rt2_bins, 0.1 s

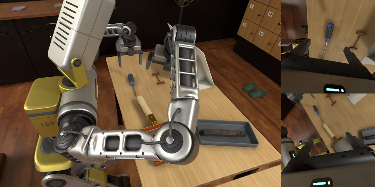R 371 9 333, -4 52 -86, 95 -25 -20, 110. L 291 367 141, 0 0 -100, 100 4 0, 110. Base. Camera 177 -550 732, 14 73 -67, 98 -18 1

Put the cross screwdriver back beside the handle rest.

0 128 128 128 128 128 128 0 128 129 132 128 128 128 0 128 128 128
